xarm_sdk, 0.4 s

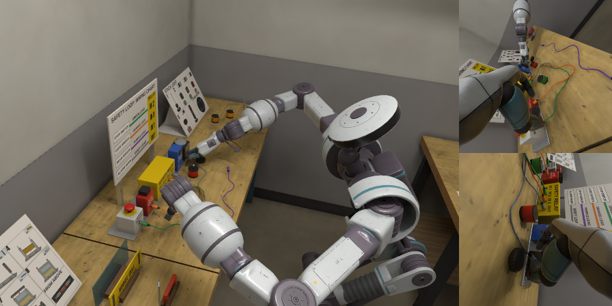R 791 -420 845, 63 -42 -66, 59 81 5, 15, tips 25 33 133, 26 83 135, 9 54 92. L 806 127 950, 39 -16 -91, 21 97 -9, 15, tips 24 -33 133, 26 -83 135, 9 -54 92. Base. Camera 638 1125 1838, -2 -85 -53, -100 -3 8
right.set_servo_cartesian([790.6, -420.1, 845.4, 176.0, 48.9, 140.9])
right.set_gripper_position(106)
right.move_thumb(24.6, 33.3, 133.3)
right.move_index(25.5, 83.3, 135.1)
right.move_middle(8.8, 53.9, 92.4)
left.set_servo_cartesian([806.2, 127.2, 950.4, -174.6, 24.6, 170.0])
left.set_gripper_position(107)
left.move_thumb(24.4, -33.2, 133.3)
left.move_index(25.6, -83.2, 135.1)
left.move_middle(8.6, -53.9, 92.3)
base.move(0.0, 0.0, 0.0)

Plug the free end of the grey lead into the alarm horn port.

right.set_servo_cartesian([803.6, -426.1, 832.1, 176.0, 49.3, 140.5])
right.set_gripper_position(90)
right.move_thumb(24.1, 34.4, 133.2)
right.move_index(25.9, 80.8, 134.8)
right.move_middle(8.8, 54.0, 92.0)
left.set_servo_cartesian([806.5, 127.3, 950.1, -174.6, 24.5, 170.0])
left.set_gripper_position(111)
left.move_thumb(24.5, -33.1, 133.3)
left.move_index(25.6, -83.4, 135.1)
left.move_middle(8.7, -53.9, 92.1)
base.move(-0.1, 0.1, 0.0)
